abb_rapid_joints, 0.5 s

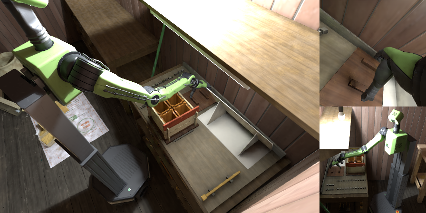R joints 33 17 48 -46 17, 638 -372 81, -2 -7 -100, 92 -40 1, 96, tips 15 -21 118, 21 115 119, 4 115 120, -13 116 116. Torso joints 898. Base. Camera -147 -716 1054, 44 41 -80, 60 -80 -8
MoveAbsJ [32.6,17.0,47.9,-46.3,17.4], vmax, fine, tool0;
g_MoveTo 96.0;
Set_thumb [14.9,-20.7,117.9];
Set_index [21.2,114.6,119.1];
Set_middle [3.8,115.3,120.3];
Set_ring [-12.9,115.7,116.0];
Set_torso [897.5];
Set_base [0.0,0.0,0.0];

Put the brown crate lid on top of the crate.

MoveAbsJ [35.6,16.3,37.2,-38.5,16.8], vmax, fine, tool0;
Set_thumb [14.7,-20.8,117.9];
Set_index [21.0,114.6,118.8];
Set_middle [3.9,114.7,120.6];
Set_ring [-12.9,115.8,116.0];
Set_base [0.2,0.0,0.0];
